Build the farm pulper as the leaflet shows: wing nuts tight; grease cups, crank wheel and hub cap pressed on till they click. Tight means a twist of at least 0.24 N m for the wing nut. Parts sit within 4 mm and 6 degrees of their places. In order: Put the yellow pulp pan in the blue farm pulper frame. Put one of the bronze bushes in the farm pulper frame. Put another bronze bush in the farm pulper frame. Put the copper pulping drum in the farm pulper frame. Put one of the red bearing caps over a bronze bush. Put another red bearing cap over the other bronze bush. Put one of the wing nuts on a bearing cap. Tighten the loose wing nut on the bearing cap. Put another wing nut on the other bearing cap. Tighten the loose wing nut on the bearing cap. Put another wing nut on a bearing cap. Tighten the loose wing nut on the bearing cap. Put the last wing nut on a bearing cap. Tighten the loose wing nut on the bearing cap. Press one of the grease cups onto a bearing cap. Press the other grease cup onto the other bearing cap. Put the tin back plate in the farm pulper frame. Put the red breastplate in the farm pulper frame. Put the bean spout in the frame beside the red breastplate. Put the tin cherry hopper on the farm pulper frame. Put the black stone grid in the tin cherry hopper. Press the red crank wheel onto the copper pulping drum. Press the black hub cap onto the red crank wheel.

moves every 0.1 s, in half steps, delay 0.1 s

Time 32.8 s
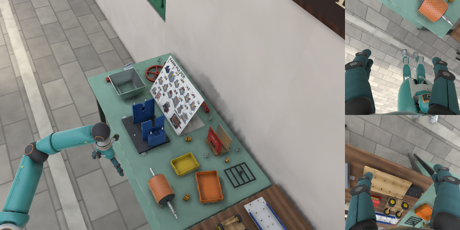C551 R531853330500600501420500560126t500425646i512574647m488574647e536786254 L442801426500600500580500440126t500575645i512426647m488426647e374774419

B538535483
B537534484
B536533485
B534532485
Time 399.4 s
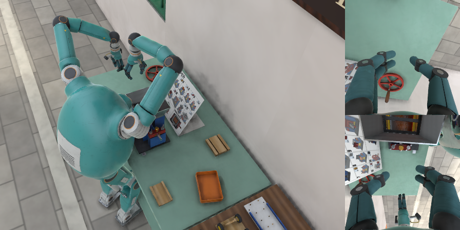C551 R459813577496600497416495445056t500463645i512536647m488536647e510746521 L424853634500600500438500579030t500524645i512478646m488477646e358763619

B502503502
B501503502
B501502502
B501502502
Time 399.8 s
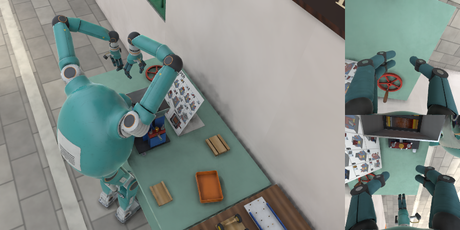C551 R458813578496600497417495445056t500463645i512536647m488536647e509746523 L422853635500600500438500578030t500524645i512478646m488477646e356763620

hold
B501501501
hold
B500501501
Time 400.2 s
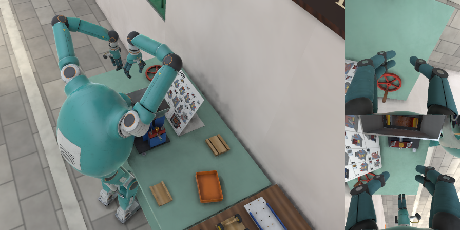C551 R458813579496600497417495445056t500463645i512536647m488536647e509746524 L422853636500600500437500578030t500524645i512478646m488477646e356763620

hold
B501502501
B504506505
B507512510
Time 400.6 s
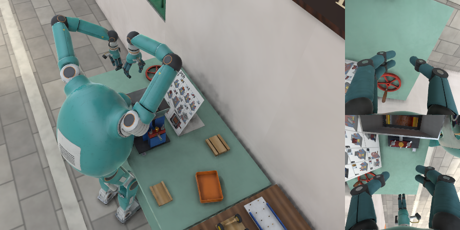C551 R457813579496600497417495444056t500463645i512536647m488536647e509746525 L421853636500600500437500578030t500524645i512478646m488477646e355763621

B510519516
B513525521
B516530524
B517533527
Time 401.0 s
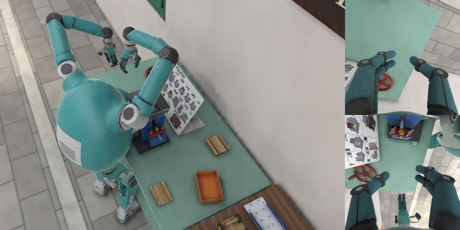C551 R450813591496600497420495440056t500463645i512536647m488536647e505746537 L411853645500600500433500574030t500524645i512478646m488477646e347763626

B518534529
B518534529
B518534528
B516531526
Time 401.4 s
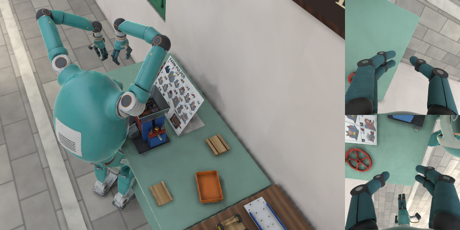C551 R436813609496600497425495434056t500463645i512536647m488536647e495746559 L392853660500600500427500568030t500524645i512478646m488477646e331763635

B514527523
B512522519
B509516513
B505510508
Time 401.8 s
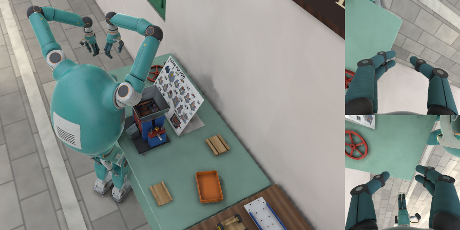C551 R424813622497600496430495429056t500463645i512536647m488536647e486746577 L377853670500600500423501564030t500524645i512478646m488477646e317763641

hold
hold
hold
hold
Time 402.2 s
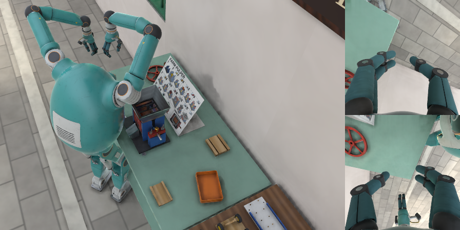C551 R423813623497600496431495428056t500463645i512536647m488536647e484746581 L375853671500600500422500563030t500524645i512478646m488477646e314763642

hold
hold
hold
hold
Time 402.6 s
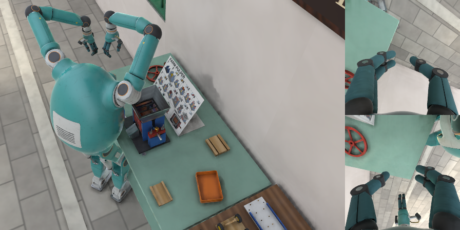C551 R423813623497600496431495428056t500463645i512536647m488536647e484746581 L375853671500600500422500563030t500524645i512478646m488477646e314763642

R513516519500508500500
R530534540501516498500
R556548551499526497500
R577554552501534498500e529526504
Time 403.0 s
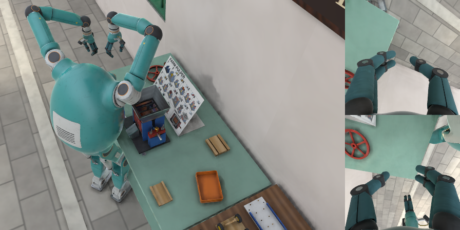C551 R427818629497600497425496434056t500463645i512536647m488536647e485749582 L375853671500600500422500563030t500524645i512478646m488477646e314763642

R591558552501540498500e533526500
R593558551502544496500e532530501
R591556552502546496500e529534504
R592562554502548496500e525540509
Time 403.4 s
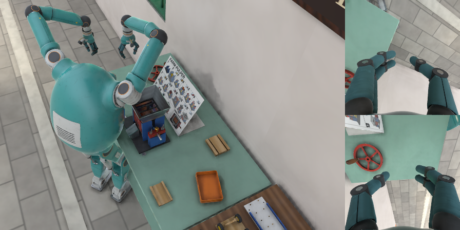C551 R446830639498600497409497460056t500463645i512536647m488536647e491755583 L375853671500600500422500563030t500524645i512478646m488477646e314763642

R594560555502548496500e520540509
R593564553503546499500e517544512
R591568552503544499500e513550515
R588566553503542497500e505554518
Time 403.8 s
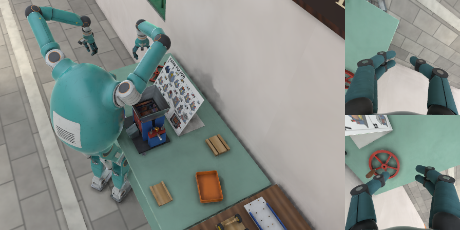C551 R467844651498600499400498494056t500463645i512536647m488536647e496764585 L375853671500600500422500563030t500524645i512478646m488477646e314763642

R584570551502538496500e499562522
R580568547501532498500e495564522
R556570532501520498500e494562519
R534564522503510499500e492552514
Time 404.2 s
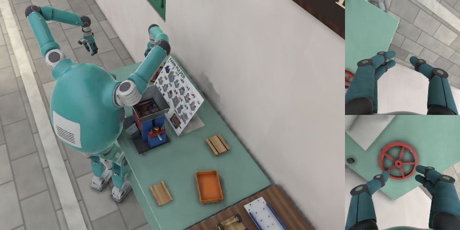C551 R485859661499600499402500520056t500463645i512536647m488536647e496778590 L375853671500600500422500563030t500524645i512478646m488477646e314763642

R513538510503504499500
R504514502
hold
hold
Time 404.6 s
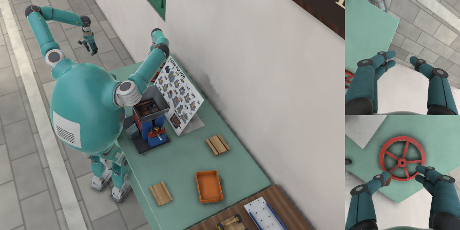C551 R487865663500600500403500523056t500463645i512536647m488536647e495785592 L375853671500600500422500563030t500524645i512478646m488477646e314763642

R500514504
R500532509500498500500
R499562508
R498584505
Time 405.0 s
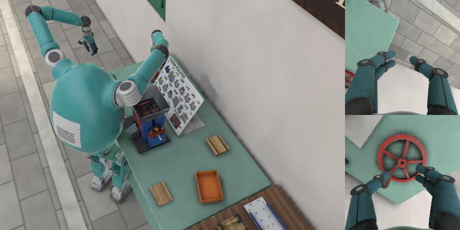C551 R488870664500600500402500522056t500463645i512536647m488536647e494788593 L375853671500600500422500563030t500524645i512478646m488477646e314763642

R497586501
R499574502
R502550501e487532505
R503534499e492518503
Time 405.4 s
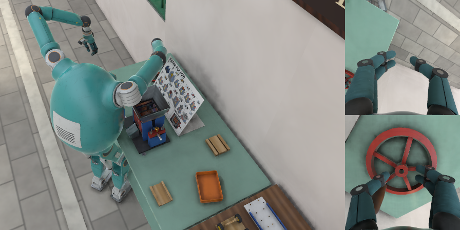C551 R487887664500600500402500522056t500463645i512536647m488536647e491800594 L375853671500600500422500563030t500524645i512478646m488477646e314763642

R503514499e497506501
hold
hold
hold
hold
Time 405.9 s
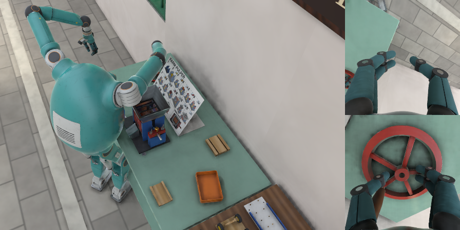C551 R488890664500600500402500522056t500463645i512536647m488536647e490803595 L375853671500600500422500563030t500524645i512478646m488477646e314763642

R500496500
R500492500
hold
hold
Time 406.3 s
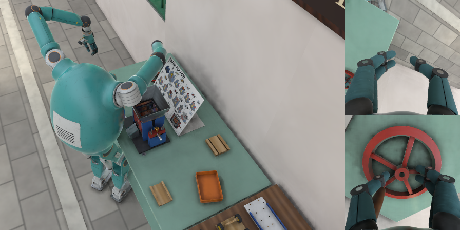C551 R488889664500600500402500522056t500463645i512536647m488536647e490802595 L375853671500600500422500563030t500524645i512478646m488477646e314763642

hold
Rt500505500i500495500m500495500
hold
Ri500495500m500495500
Rt500505500i500495500m500495500
Rt500505500i500495500m500495500
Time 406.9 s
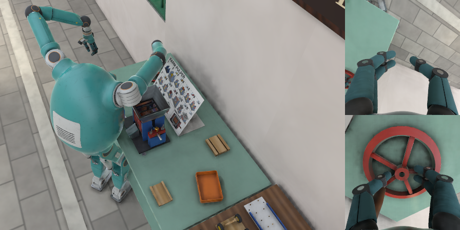C551 R488889664500600500402500522048t500467645i512532647m488532647e490802595 L375853671500600500422500563030t500524645i512478646m488477646e314763642

Ri500495500m500495500
Rt500505500i500494500m500495500
Rt500505500i500494500m500495500
Ri500494500m500495500
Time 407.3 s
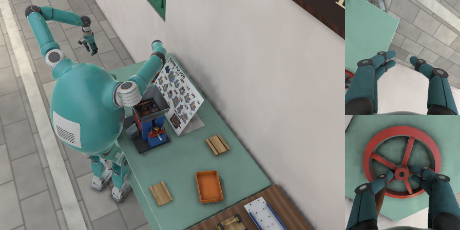C551 R488889664500600500402500522037t500472645i512526647m488526647e490802595 L375853671500600500422500563030t500524645i512478646m488477646e314763642

Rt500504500i500494500m500495500
Rt500499500i500494500m500495500
R498500499t500499500i500494500m500495500
R498500499i500494500m500495500
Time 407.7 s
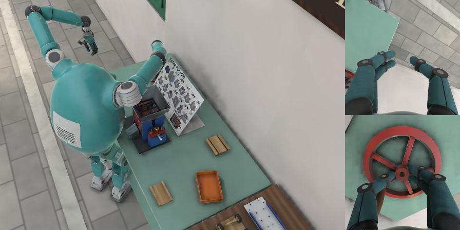C551 R488889664500600500402500522028t500475646i512520647m488521647e490802595 L375853671500600500422500563030t500524645i512478646m488477646e314763642

Ri500494500m500495500
Ri500499500m500495500
Rt500512496i500491496m500492497
Rt500524491i500482492m500484493
Rt500528488i500478490m500481491
Rt500522491i500483492m500485493
Rt500524490i500480491m500482492
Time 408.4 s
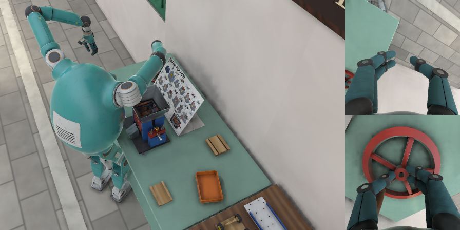C551 R487889664500600500402500522022t500476645i512515647m488516646e490802595 L375853671500600500422500563030t500524645i512478646m488477646e314763642

R500496500t500528487i500477489m500479490
R502482501t500529486i500476488m500478489
R502466501
R500458500i500476489m500478490
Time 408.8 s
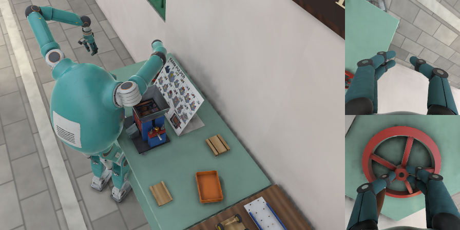C551 R488887664500600500402500522022t500477645i512515646m488515646e491801595 L375853671500600500422500563030t500524645i512478646m488477646e314763642

R496456498
R496438498
R500416500
R502396501e509432491
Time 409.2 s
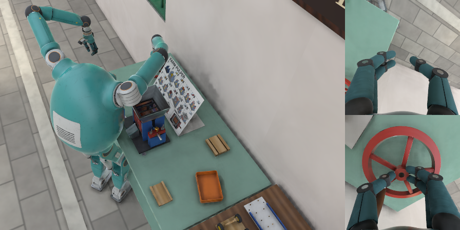C551 R487875664500600500402500522021t500477645i512515646m488515646e493794593 L375853671500600500422500563030t500524645i512478646m488477646e314763642

R503382499e503426488
R501374498e502428486
R499372497e498434486
R498374499e492440490
